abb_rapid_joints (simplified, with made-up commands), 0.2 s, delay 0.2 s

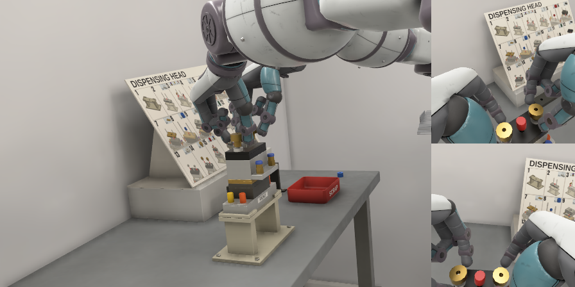R joints 129 11 -76 92 58 -80 93, 798 245 235, 3 40 -91, 100 -9 -1, 19, tips 22 31 153, 23 86 155, 9 55 90. L joints -8 116 48 102 111 -44 32, 785 320 233, -3 -40 -92, -100 8 0, 17, tips 21 -32 153, 23 -85 155, 9 -54 89. Torso joints 279. Camera 199 1113 404, 61 -77 -18, -79 -60 -11
T_ROB_R: MoveAbsJ [129.1,11.2,-76.2,91.6,57.7,-80.4,93.1], v10, fine, tool0;
T_ROB_R: g_MoveTo 19.0;
T_ROB_R: Set_thumb [21.6,30.8,153.1];
T_ROB_R: Set_index [22.6,85.6,154.6];
T_ROB_R: Set_middle [9.0,54.6,90.0];
T_ROB_L: MoveAbsJ [-7.7,116.2,47.9,101.6,110.8,-44.1,32.1], v10, fine, tool0;
T_ROB_L: g_MoveTo 17.4;
T_ROB_L: Set_thumb [20.7,-31.6,153.1];
T_ROB_L: Set_index [22.7,-85.1,154.8];
T_ROB_L: Set_middle [9.1,-53.8,88.8];
Set_torso [279.3];

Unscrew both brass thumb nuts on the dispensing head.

T_ROB_R: MoveAbsJ [132.4,3.9,-80.0,88.9,52.5,-99.3,120.3], v150, fine, tool0;
T_ROB_R: g_MoveTo 5.3;
T_ROB_R: Set_thumb [21.5,38.2,152.7];
T_ROB_R: Set_index [23.3,78.5,154.2];
T_ROB_R: Set_middle [8.0,53.9,93.1];
T_ROB_L: MoveAbsJ [-21.2,119.6,60.6,87.1,136.1,-58.2,-11.9], v300, fine, tool0;
T_ROB_L: g_MoveTo 8.4;
T_ROB_L: Set_thumb [21.7,-37.5,153.3];
T_ROB_L: Set_index [23.2,-79.0,154.8];
T_ROB_L: Set_middle [8.1,-54.3,93.3];
